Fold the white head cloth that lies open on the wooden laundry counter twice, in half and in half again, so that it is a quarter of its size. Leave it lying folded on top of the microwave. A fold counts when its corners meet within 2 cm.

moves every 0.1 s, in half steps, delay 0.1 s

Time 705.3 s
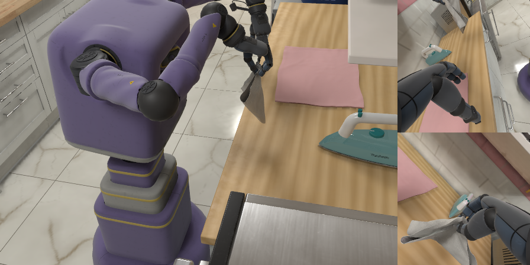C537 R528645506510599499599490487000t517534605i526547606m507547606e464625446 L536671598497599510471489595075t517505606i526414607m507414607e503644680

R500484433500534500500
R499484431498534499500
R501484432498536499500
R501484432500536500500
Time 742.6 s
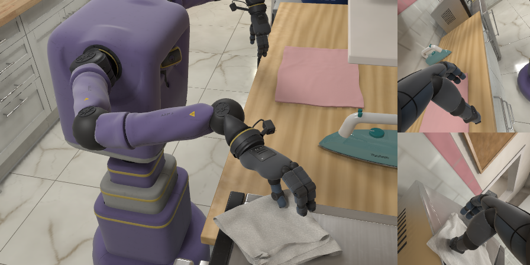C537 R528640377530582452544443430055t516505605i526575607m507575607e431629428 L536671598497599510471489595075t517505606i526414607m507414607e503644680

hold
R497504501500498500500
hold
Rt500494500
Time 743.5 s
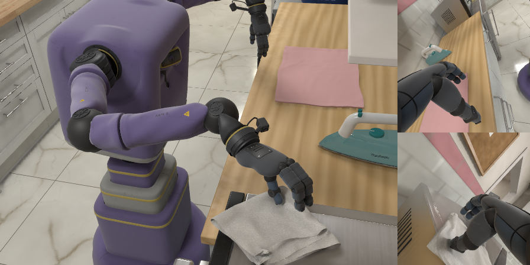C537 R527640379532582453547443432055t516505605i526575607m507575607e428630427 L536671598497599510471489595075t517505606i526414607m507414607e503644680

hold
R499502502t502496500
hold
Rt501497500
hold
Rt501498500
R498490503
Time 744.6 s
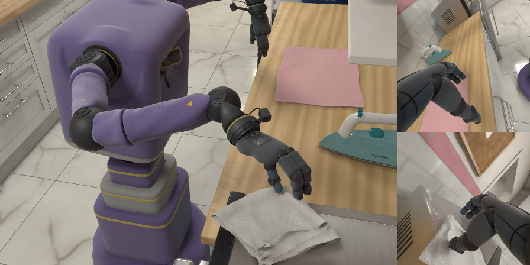C537 R527634384528581448540441430056t517504605i526575607m507575607e430628428 L536671598497599510471489595075t517505606i526414607m507414607e503644680

R501486555487532494500
R502498556484532495500t500504500i500498500m500499500
R502504553483532496500t500509500i500495500m500497500
R503508552482532498500t500500499i500499500m500499500e560494524
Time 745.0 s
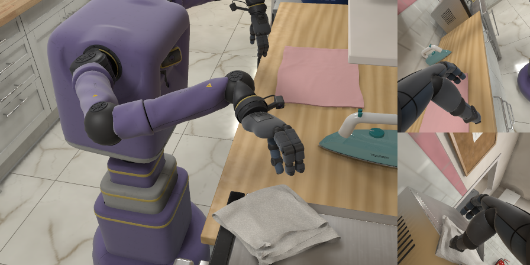C537 R528633396517573434520432430051t517507606i526574607m507574607e440628431 L536671598497599510471489595075t517505606i526414607m507414607e503644680

R502512549481532497500t500505499i500495499m500497499
R502514546479532496500t500498500i500500499m500500499
R502520542479530499500
R502516530481526500500
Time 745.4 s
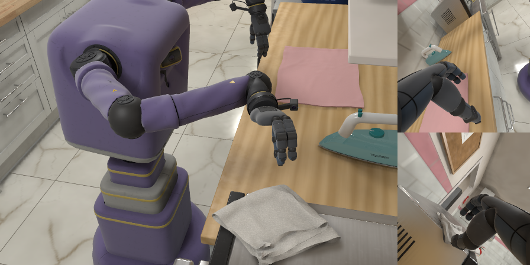C537 R528636405502561421503421439048t517508606i526572606m507572606e452629436 L536671598497599510471489595075t517505606i526414607m507414607e503643680

R499510516487516499500
R497510508493510500500
R497508505494508501500i500500501m500500501e519488515
R500508507493508500500e521478518
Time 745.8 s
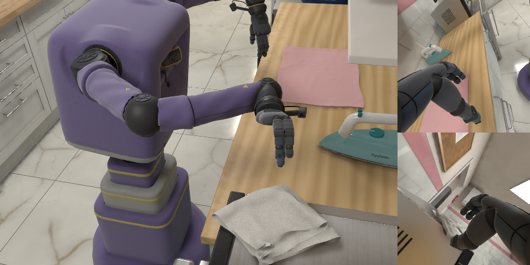C537 R528639407494555417497416445050t517508606i526573606m507573606e457629440 L536671598497599510471489595075t517505606i526414607m507414607e503644680

R507510512494506501500e525458528
R502510508494508501500e530440538 Le503500495
R493508500489514498500e532452542 Le503502495
R492518497486516500500e540478545 Le503502495
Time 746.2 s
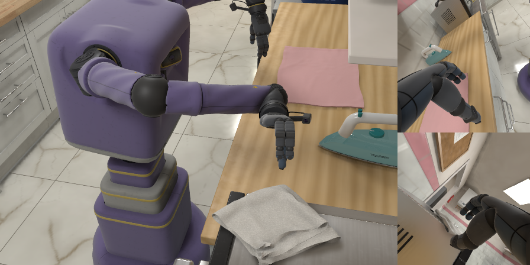C537 R529641409489551415494414450050t517507606i526573607m507573607e461621444 L536671598497599510471489595075t517505606i526414607m507414607e503644680

R497516498489512502500e531494534
Re517498518
hold
hold
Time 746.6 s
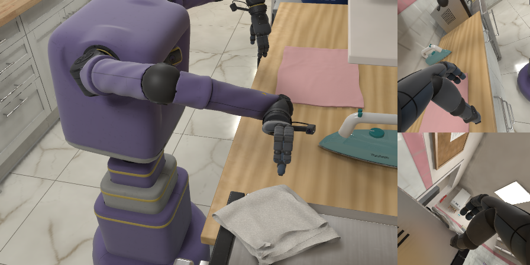C537 R528644408482545412492411456050t517507606i526573607m507573607e466617450 L536671598497599510471489595075t517505606i526414607m507414607e503644680

R497500501
hold
hold
R498500499
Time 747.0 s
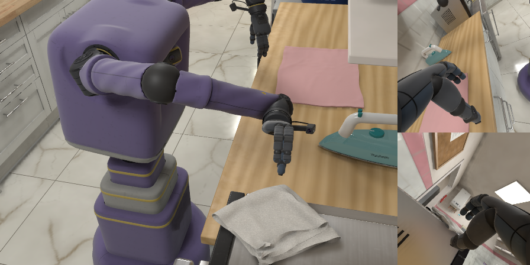C537 R528644408483545412492411456050t517507606i526573607m507573607e467617451 L536671598497599510471489595075t517505606i526414607m507414607e503644680

R498500499
hold
hold
R496500476499504497500
R496504455499508497500
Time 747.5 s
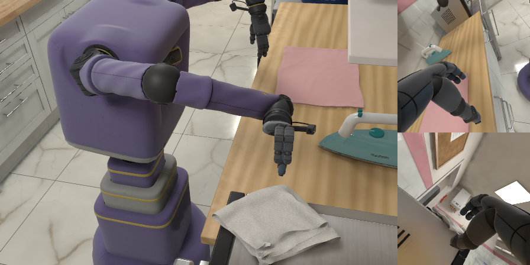C537 R529644408483545412492411456050t517507606i526573607m507573607e467618451 L536671598497599510471489595075t517505606i526414607m507414607e503644680

R492504445501510498500e506534494
R493500448500510500500e503536495
R489498455500510500500e504530498
R489496465500508500500e506522502
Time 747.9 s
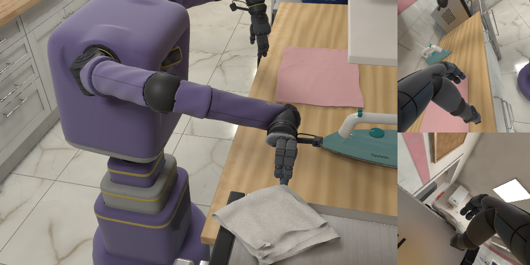C537 R528645396476545414487411457050t517507606i526573607m507573607e467625449 L536671598497599510471489595075t517505606i526414607m507414607e503644680

R490496475t500505500i500496500m500498500e504514500
R492494486t500504500i500495500m500495500e503508499
R494496494t500504500
Rt500504500i500495500m500495500
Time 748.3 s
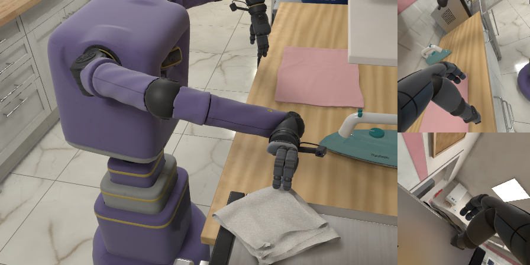C537 R526644391474545415486411457043t517511606i526570607m507570607e467626448 L536671598497599510471489595075t517505606i526414607m507414607e503644680

R498502503i500494500m500494500
R498502506t500509500i500494500m500494500
R498502506t500509500i500494500m500494500
R497504505t500509500i500494500m500494500
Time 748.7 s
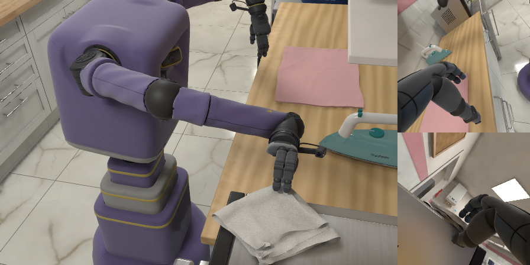C537 R526645391474545415486411457031t517516606i526563607m507563607e467626449 L536671598497599510471489595075t517505606i526414607m507414607e503644680

R497504505t500504500i500494500m500494500
R500504504t500506500i500494500m500494500
R500504504i500494500m500494500
R498502503t500505500i500494500m500494500
